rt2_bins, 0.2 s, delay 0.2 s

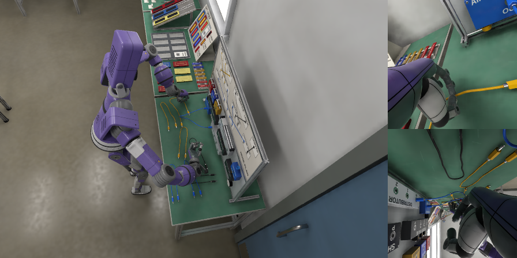R 457 -150 146, 52 76 39, -32 60 -73, 6, tips 18 32 106, 18 62 107, 6 44 74, -10 41 66. L 425 281 14, 0 0 -100, -87 -50 0, 0, tips 19 -39 107, 22 -52 108, 6 -45 63, -10 -43 56. Base. Camera 153 -886 1576, 17 50 -85, 98 -19 8

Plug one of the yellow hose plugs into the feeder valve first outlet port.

0 128 128 128 128 128 128 237 128 128 128 128 128 128 128 128 128 128 128 128 124 140 126 128 128 128 255 128 128 128 128 128 128 128 128 128 128 128 128 128 128 128
